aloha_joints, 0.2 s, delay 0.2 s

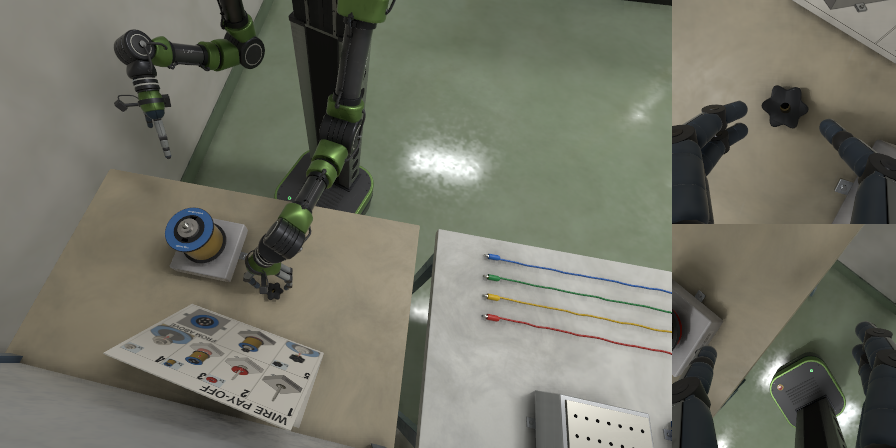R joints 13 -7 133 -141 92 -68, 473 -236 1065, 34 -6 -94, -45 -88 -11, 126, tips 0 -75 146, 12 74 147, -12 74 147. L joints 9 16 82 32 -71 108, 647 265 925, 20 13 -97, 57 -82 0, 68, tips 0 43 146, 12 -42 146, -12 -42 146. Torso joints 735. Base. Camera 719 539 1836, -33 -21 -92, -52 85 -1
[0.151, 0.287, 1.438, 0.561, -1.240, 1.882, 0.54, 0.000, 0.043, 0.146, 0.012, -0.042, 0.146, -0.012, -0.042, 0.146, 0.224, -0.128, 2.318, -2.455, 1.602, -1.189, 1.00, 0.000, -0.075, 0.146, 0.012, 0.074, 0.147, -0.012, 0.074, 0.147, 0.735, 0.000, 0.000, 0.000]

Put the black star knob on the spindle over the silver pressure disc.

[0.157, 0.315, 1.328, 0.580, -1.173, 1.830, 0.54, 0.000, 0.043, 0.146, 0.012, -0.042, 0.146, -0.012, -0.043, 0.146, 0.224, -0.128, 2.318, -2.455, 1.602, -1.188, 1.00, 0.000, -0.075, 0.146, 0.012, 0.074, 0.147, -0.012, 0.074, 0.147, 0.735, 0.000, 0.000, 0.000]
